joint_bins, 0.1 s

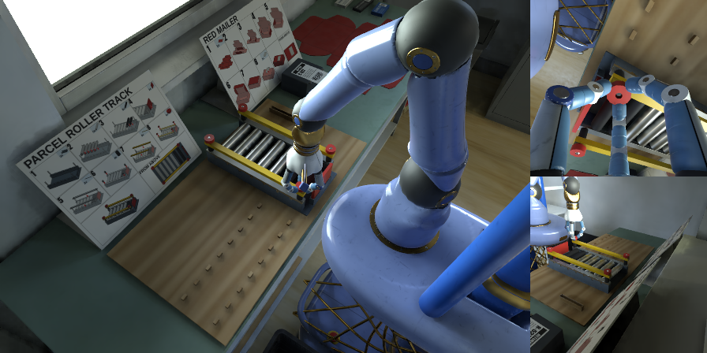R joints -58 15 -56 144 25 30 -19, 324 26 124, -1 0 -100, 100 -1 -1, 22, tips 0 -18 145, 17 7 145, -17 11 146. Torso joints 520. Base. Camera 78 549 900, 35 -50 -79, -82 -57 0

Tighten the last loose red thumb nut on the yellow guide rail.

119 133 117 128 138 131 162 13 128 128 128 128 128 128 128 128 128 128 128 128 128
